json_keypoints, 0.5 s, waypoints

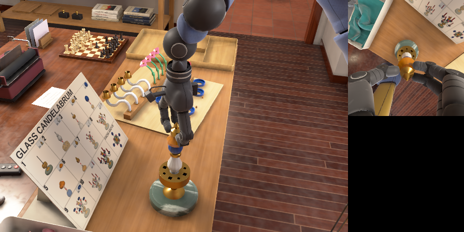R 602 -421 253, 0 0 -100, -13 -99 0, 28, tips 0 -26 159, 15 24 160, -15 25 160. Base. Camera 961 223 861, -38 -71 -59, -89 46 3
{"arm": {"points": [601.5, -421.8, 372.9, 604.8, -397.6, 253.0, 598.4, -444.9, 252.8], "thumb": [0.0, -25.8, 158.8], "index": [15.2, 24.1, 160.3], "middle": [-15.2, 24.7, 160.5]}, "base": [0.0, 0.0, 0.000]}

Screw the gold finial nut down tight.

{"arm": {"points": [599.4, -422.2, 373.6, 583.6, -404.4, 253.5, 615.5, -440.0, 253.6], "thumb": [0.0, -26.4, 158.9], "index": [15.2, 23.5, 160.1], "middle": [-15.2, 24.4, 160.3]}, "base": [0.1, 0.1, 0.000]}
